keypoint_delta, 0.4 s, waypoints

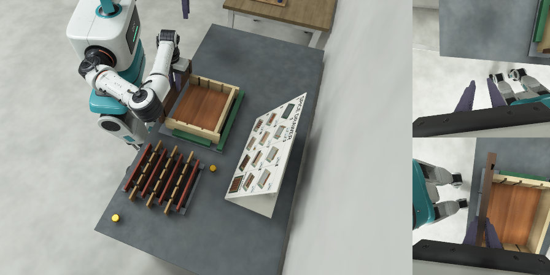R -136 888 780, 0 100 0, 93 0 -36, 18. L -100 825 1217, 0 100 0, -13 0 -99, 34. Base. Camera 1021, 0 86 51, 100 0 0

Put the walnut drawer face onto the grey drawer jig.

R500507499518500494484500507 B500500500
